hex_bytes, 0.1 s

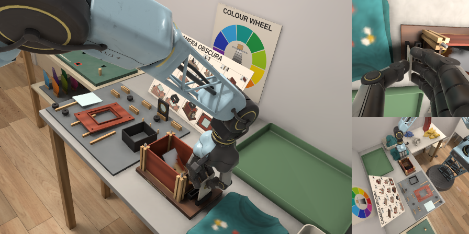R 153 659 615, -5 99 14, -69 -14 71, 0, tips 0 -12 175, 30 8 178, 0 9 178, -30 9 177. Camera 768, 6 59 81, 100 -10 0

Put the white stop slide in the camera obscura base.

80E7FD803800800800FFF800800800800800800800800800800800800
